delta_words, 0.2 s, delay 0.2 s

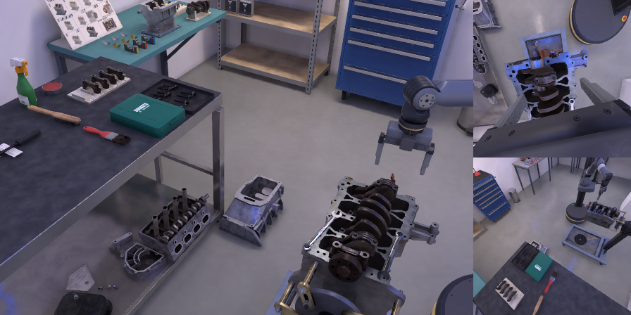R 464 771 1018, 0 100 0, 93 0 -36, 110. Base. Camera 1864, 1 60 80, 100 -2 0

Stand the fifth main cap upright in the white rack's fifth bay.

R away 1 B513544491
